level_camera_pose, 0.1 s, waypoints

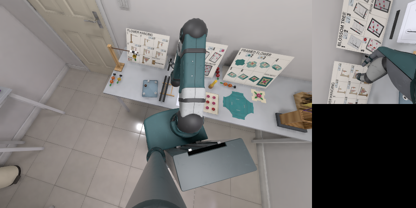R 127 690 647, -48 -5 88, 64 67 38, 16, tips 15 25 124, 15 69 125, 6 44 73. Base. Camera 915, 0 93 36, 100 0 0
R532672412452495588564567538016t500500500i500500500m500500500 B500500500

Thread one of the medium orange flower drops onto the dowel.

R554675406463508592578557527016m500500501 B500500499
